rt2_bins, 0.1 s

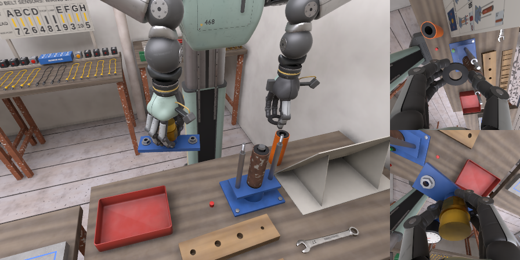R 453 -274 339, -7 -4 -100, 51 -86 0, 37, tips 0 -30 145, 23 9 147, 0 25 146, -23 16 147. L 425 82 308, 0 0 -100, 96 -28 0, 49, tips 0 35 144, 23 -18 146, 0 -32 146, -23 -24 146. Base. Camera 927 -318 734, -76 19 -62, 26 96 -3

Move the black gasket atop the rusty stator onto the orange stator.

0 128 128 128 128 128 128 209 128 128 128 128 128 128 128 128 128 128 128 128 118 142 116 128 128 128 187 128 128 128 128 128 128 128 128 128 128 128 128 128 128 128
